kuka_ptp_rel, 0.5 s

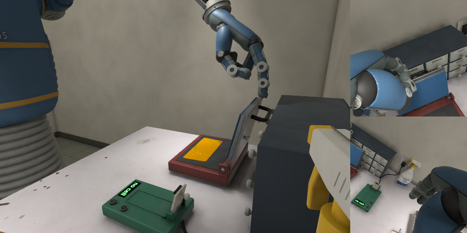R joints 160 2 -1 120 3 -3 -5, 654 -282 400, 0 0 -100, 100 0 0, 154, tips 26 -17 196, 37 167 199, 7 168 200, -22 168 194. L joints 106 -5 -14 41 40 -39 -15, 964 188 228, -13 -24 -96, -99 1 14, 0, tips 56 -124 151, 50 -176 193, 10 -65 103, -18 -60 95. Torso joints 323. Camera 1143 -416 328, -49 82 -29, 87 50 -3

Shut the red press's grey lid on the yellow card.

L: PTP_REL {A1 -1.95, A2 0.43, A3 1.55, A4 1.00, A5 0.16, A6 3.02, A7 -1.91}
